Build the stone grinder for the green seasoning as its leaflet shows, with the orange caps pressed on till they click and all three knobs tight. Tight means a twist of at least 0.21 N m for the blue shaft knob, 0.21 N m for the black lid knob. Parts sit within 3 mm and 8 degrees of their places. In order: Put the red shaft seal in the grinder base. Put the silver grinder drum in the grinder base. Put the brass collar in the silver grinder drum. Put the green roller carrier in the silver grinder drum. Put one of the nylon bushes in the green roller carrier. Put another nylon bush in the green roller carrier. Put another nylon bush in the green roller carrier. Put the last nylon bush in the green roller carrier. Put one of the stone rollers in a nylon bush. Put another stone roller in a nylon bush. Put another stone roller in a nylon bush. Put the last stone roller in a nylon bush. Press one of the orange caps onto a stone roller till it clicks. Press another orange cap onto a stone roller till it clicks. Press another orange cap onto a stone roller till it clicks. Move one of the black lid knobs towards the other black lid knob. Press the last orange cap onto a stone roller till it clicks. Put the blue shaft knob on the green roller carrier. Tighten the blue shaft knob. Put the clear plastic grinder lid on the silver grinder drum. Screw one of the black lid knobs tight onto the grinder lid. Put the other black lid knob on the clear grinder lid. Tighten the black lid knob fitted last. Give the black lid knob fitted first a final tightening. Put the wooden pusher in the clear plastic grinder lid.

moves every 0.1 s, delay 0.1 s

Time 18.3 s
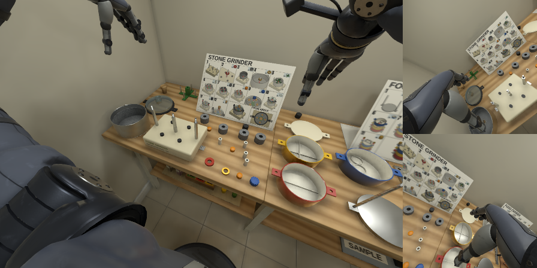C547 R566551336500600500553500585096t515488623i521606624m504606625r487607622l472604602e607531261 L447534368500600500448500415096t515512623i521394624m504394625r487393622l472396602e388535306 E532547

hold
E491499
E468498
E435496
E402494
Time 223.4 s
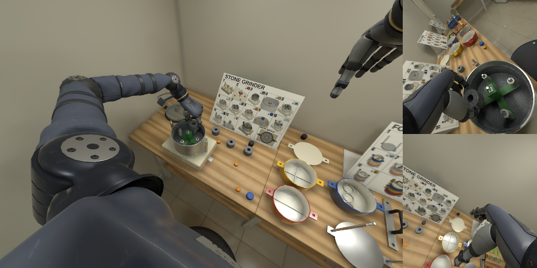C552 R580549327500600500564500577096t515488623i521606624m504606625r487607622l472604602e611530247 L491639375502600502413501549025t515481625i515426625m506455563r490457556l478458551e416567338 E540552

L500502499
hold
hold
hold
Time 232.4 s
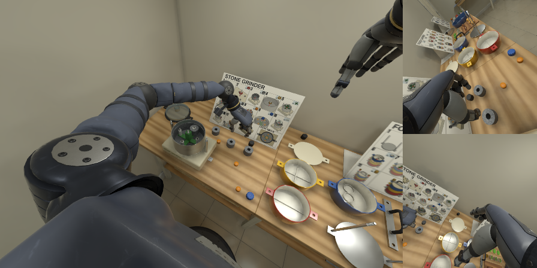C552 R580549327500600500564500577096t515488623i521606624m504606625r487607622l472604602e610530247 L547641362501600501411500546033t515486624i515420625m506457574r490460566l479460559e454579348 E540552

L528519492
L525521494500499500500
L520524495500499500500
L514526496
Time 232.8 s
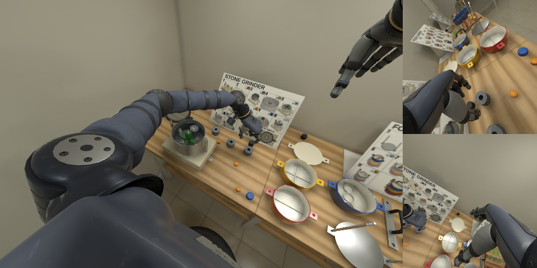C552 R580549327500600500564500577096t515488623i521606624m504606625r487607622l472604602e610530247 L560651358500600500410500544033t515486624i515420625m506457574r490460566l479460559e468586346 E540552

L508525497
L504520499
L502514500
L502507500
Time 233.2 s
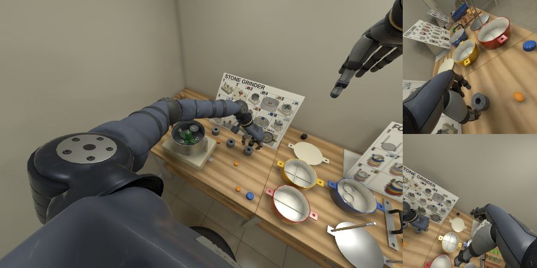C552 R580549327500600500564500577096t515488623i521606624m504606625r487607622l472604602e610530247 L563660357500600500410500543033t515486624i515420625m506457574r490460566l479460559e472590343 E540552

hold
hold
L499501500t500502500i500497500
L499503500
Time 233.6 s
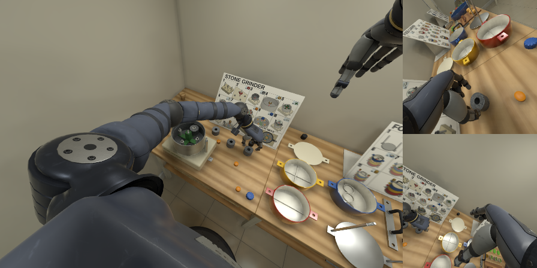C552 R580549327500600500564500577096t515488623i521606624m504606625r487607622l472604602e610530247 L564662357500600500410500543033t515486624i515420625m506457574r490460566l479460559e473591343 E540552

L499506500t500502500
L499508500
L499509500
L500510499
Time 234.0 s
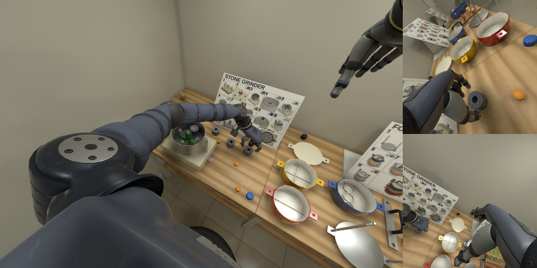C552 R580549327500600500564500577096t515488623i521606624m504606625r487607622l472604602e610530247 L563665358500600500410500543036t515488624i515418625m506457574r490460566l479460559e474592342 E540552

L500510499e504501498
L500508500
L500506501
L500505499
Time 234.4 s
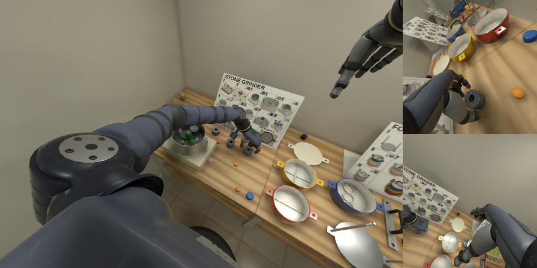C552 R580549327500600500564500577096t515488623i521606624m504606625r487607622l472604602e611530247 L563669358500600500410500543036t515488624i515418625m506457574r490460566l479460559e475593341 E540552

hold
L500500500
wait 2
Lt500495500i500505500
hold
Lt500495500i500505500
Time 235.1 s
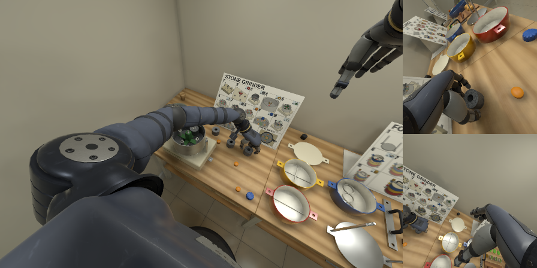C552 R580549327500600500564500577096t515488623i521606624m504606625r487607622l472604602e611530247 L563670357500600500410500543035t515488624i515419625m506457574r490460566l479460559e476594341 E540552

Lt500496500i500505500
Lt500496500
Lt500496500i500505500
Lt500498500i500502500
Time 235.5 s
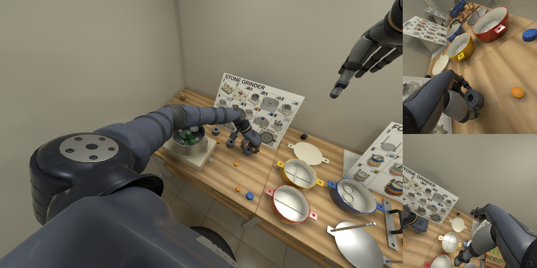C552 R580549327500600500564500577096t515488623i521606624m504606625r487607622l472604602e611530247 L563670357500600500410500543026t515482625i515425625m506457574r490460566l479460559e476594340 E540552

Lt501491499i501509499m500500498r500499498l500500499
Lt501485497i501515497m500500497r500500497l500500497
Lt501483496i502516496m500500497r500500497l501500497
Lt501481496i502518496m500500497r500500497
Lm500500497r500500497l501499498
Lm500500497l500500498
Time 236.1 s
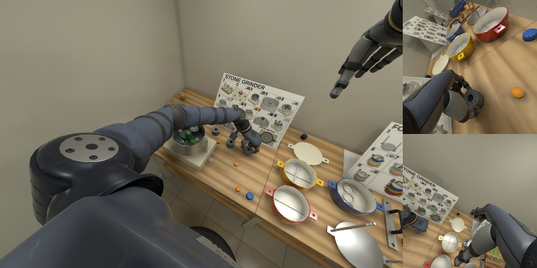C552 R580549327500600500564500577096t515488623i521606624m504606625r487607622l472604602e611530247 L563670357500600500410500543024t515481624i516427625m506457571r490460562l479460556e476594340 E540552

Lm500500497r500500497l500500498
hold
Lm500500497r500499497l500499498
hold
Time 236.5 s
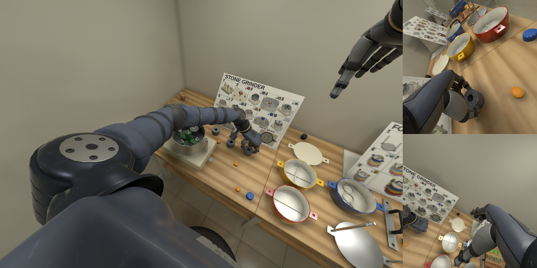C552 R580549327500600500564500577096t515488623i521606624m504606625r487607622l472604602e611530247 L563670357500600500410500543024t515481624i515427625m506457567r490460559l479460554e476594340 E540552

L500497500m500500497l500499498
L500493500
L500486500m500499498r500499499l500499499
L499478499
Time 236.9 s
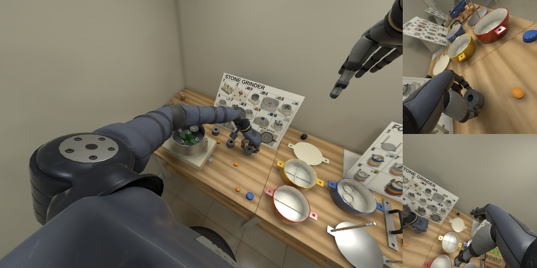C552 R580549327500600500564500577096t515488623i521606624m504606625r487607622l472604602e610530247 L563667357500600500410500543024t515481624i515427625m506456563r490459557l478459551e475593341 E540552

L497472500
L495468500m500499500r500498499
L489469500
L482472499
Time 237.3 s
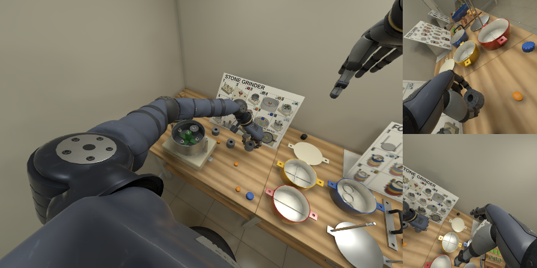C552 R580549327500600500564500577096t515488623i521606624m504606625r487607622l472604602e611530247 L561656357500600501410500543025t515481624i515427625m506455563r490457556l478458551e470589344 E540552

L476475499e472484508
L473476499
L473475499
L473476498
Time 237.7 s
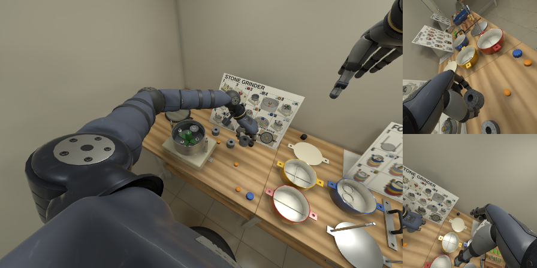C552 R580550327500600500564500577096t515488623i521606624m504606625r487607622l472604602e611530247 L551645357500600501410500543025t515481624i515427625m506455563r490457556l478458551e458582347 E540552

L473476498
L473476499
L472477499
L472477499
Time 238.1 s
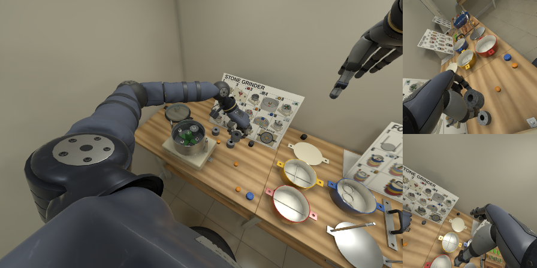C552 R580550327500600500564500577096t515488623i521606624m504606625r487607622l472604602e611530247 L537634356500600501410500543025t515481624i515427625m506455563r490457556l478458551e442575348 E540552

L472477499
L472477498
L472479498
L470485498
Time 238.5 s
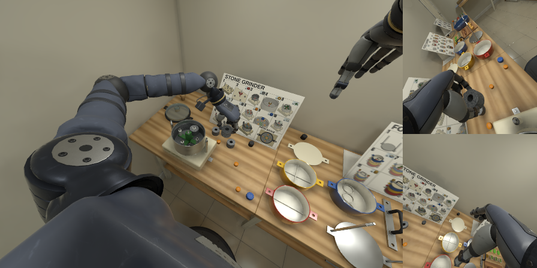C552 R580550327500600500564500577096t515488623i521606624m504606625r487607622l472604602e611530247 L527625356501600501410500543025t515481624i515427625m506455563r490457556l478458551e433571346 E540552

L468491498499502501500
L466496498
L464498497500502500500
L463499497500503500500
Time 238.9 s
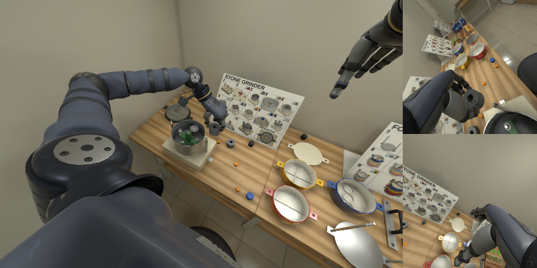C552 R580550327500600500564500577096t515488623i521606624m504606625r487607622l472604602e611530247 L512622355500600500411500545025t515481624i515427625m506455563r490457556l478458551e421566341 E540552

L464499497500503500500
L464500497499502500500
L464500498499502501500
L464500498500503501500
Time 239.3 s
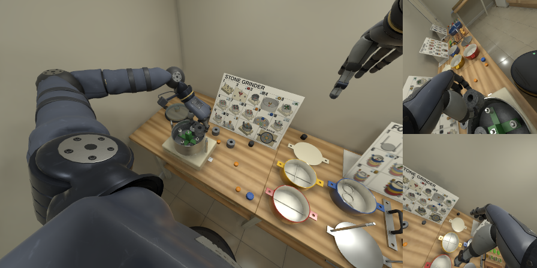C552 R580550327500600500564500577096t515488623i521606624m504606625r487607622l472604602e611530247 L496622354500600500412500548025t515481624i515427625m506455563r490457556l478458551e409560334 E540552

L464501498500503500500
L465502498500502500500
L473506498500502500500
L485513498
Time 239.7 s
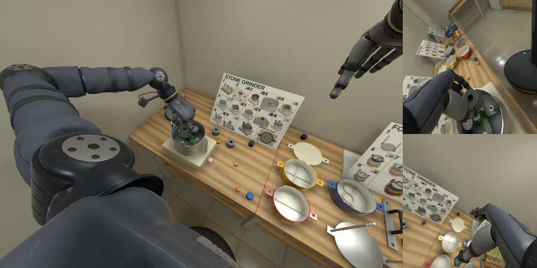C552 R580550327500600500564500577096t515488623i521606624m504606625r487607622l472604602e611530247 L481623353500600500414500551025t515481624i515427625m506455563r490457556l478458551e401553327 E540552

L493517500
L498515500
L501508500500500501500
hold
